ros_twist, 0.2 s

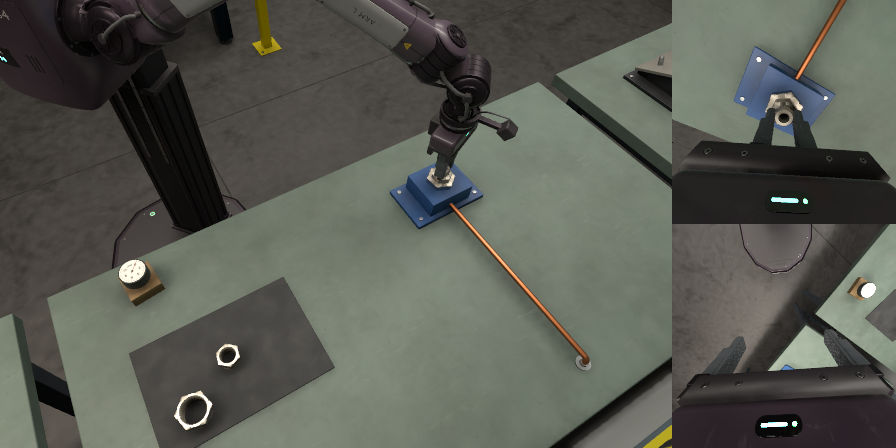R 375 25 1197, 0 0 -100, 0 100 0, 110. L -45 779 944, 0 0 -100, 96 -27 0, 24. Base. Camera 598 789 1642, -52 -20 -83, -35 94 0

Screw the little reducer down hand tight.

right_twist: {linear: {x: 0.000, y: 0.000, z: 0.000}, angular: {x: 0.00, y: 0.00, z: 0.00}}
right_gripper: {position: 0.110}
left_twist: {linear: {x: 0.002, y: 0.001, z: -0.002}, angular: {x: 0.00, y: 0.04, z: -2.03}}
left_gripper: {position: 0.000}
cmd_vel: {linear: {x: 0.000, y: 0.000}, angular: {z: 0.00}}
